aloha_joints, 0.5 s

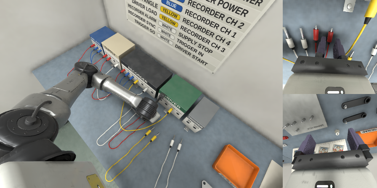R joints 8 83 -23 122 76 -81 35, 355 -446 957, 0 0 -100, 0 100 0, 94. L joints 42 47 -75 126 -141 87 74, 386 181 853, 24 0 -97, 0 -100 0, 25. Torso joints 381. Base. Head 50 62. Camera 201 49 1511, 30 36 -88, 77 -64 0
[0.726, 0.821, -1.302, 2.192, -2.469, 1.513, 1.291, 0.26, 0.141, 1.457, -0.404, 2.134, 1.332, -1.413, 0.612, 1.00, 0.381, 0.000, 0.000, 0.000, 0.871, 1.081]

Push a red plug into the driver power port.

[0.706, 0.815, -1.312, 2.166, -2.495, 1.486, 1.285, 0.26, 0.141, 1.457, -0.404, 2.134, 1.332, -1.413, 0.612, 1.00, 0.381, 0.000, 0.000, -0.001, 0.871, 1.081]
